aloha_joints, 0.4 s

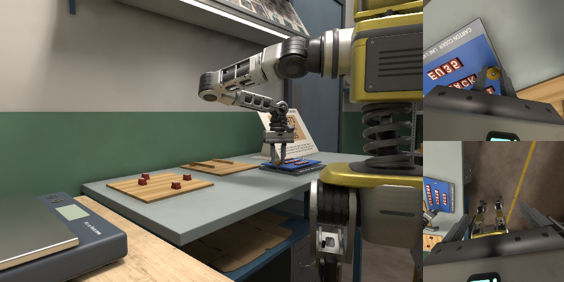R joints 107 35 -73 103 -69 112 -106, 382 -128 374, 0 0 -100, 0 -100 0, 110. L joints 49 75 -74 125 -112 77 -105, 315 301 45, 0 0 -100, -41 91 0, 27. Torso joints 482. Base. Camera -746 151 227, 92 38 -9, 38 -93 -2
[0.862, 1.312, -1.296, 2.178, -1.953, 1.338, -1.835, 0.25, 1.864, 0.608, -1.266, 1.791, -1.206, 1.963, -1.847, 1.00, 0.482, 0.000, 0.000, 0.000]

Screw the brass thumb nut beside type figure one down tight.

[0.882, 1.313, -1.317, 2.174, -1.949, 1.333, -2.656, 0.11, 1.864, 0.608, -1.266, 1.790, -1.207, 1.963, -1.847, 1.00, 0.482, 0.000, 0.000, 0.000]
